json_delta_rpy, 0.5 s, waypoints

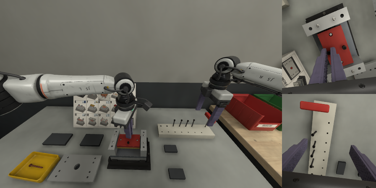R 521 -331 179, 0 0 -100, -100 4 0, 102. L 442 51 139, 0 0 -100, -96 26 0, 9. Base. Camera 160 -1 527, 86 -1 -51, -1 -100 0

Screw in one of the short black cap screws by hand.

{"right": {"position": {"x": 0.1, "y": 0.3, "z": 0.1}, "rotation": {"roll": 0.0, "pitch": 0.0, "yaw": 0.1}}, "left": {"position": {"x": 0.3, "y": 0.3, "z": 0.0}, "rotation": {"roll": 0.4, "pitch": 0.2, "yaw": -61.3}, "grip": 0.00}, "base": {"forward": -0.3, "left": -0.1, "turn_left": 0.0}}
